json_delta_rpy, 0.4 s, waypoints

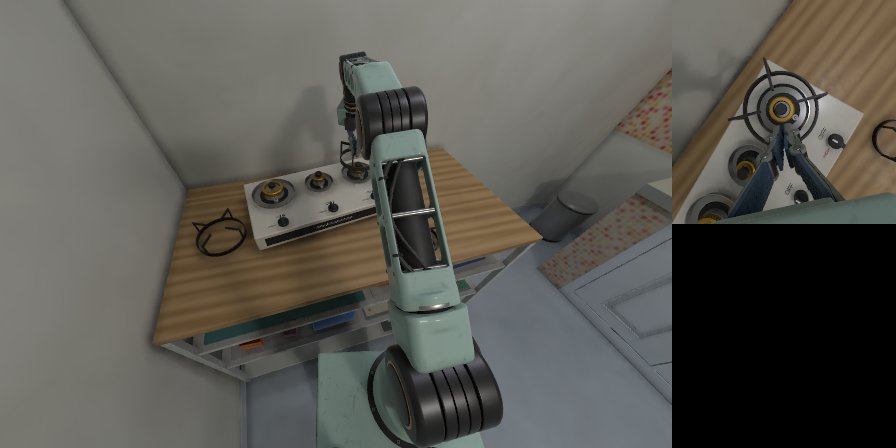R 741 34 1070, 23 -11 -97, -42 -91 0, 3. Camera -2 132 1513, 66 -2 -75, -3 -100 0

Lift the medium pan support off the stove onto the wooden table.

{"arm": {"position": {"x": -25.3, "y": -141.9, "z": -3.9}, "rotation": {"roll": -0.3, "pitch": 0.1, "yaw": 2.3}, "grip": 0.00}}
